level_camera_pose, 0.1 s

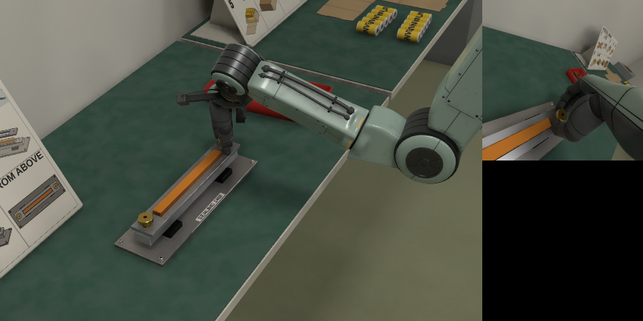R -62 816 1139, 0 100 0, -12 0 99, 34, tips 20 30 148, 31 82 150, 8 83 150, -13 51 72. Camera 1737, -2 61 79, 100 4 0
R484704535500600500488500599034t500500500i500500500m500500500r500500500

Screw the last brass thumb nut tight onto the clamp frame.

R484704535500600500485500599035m500501500r500498505
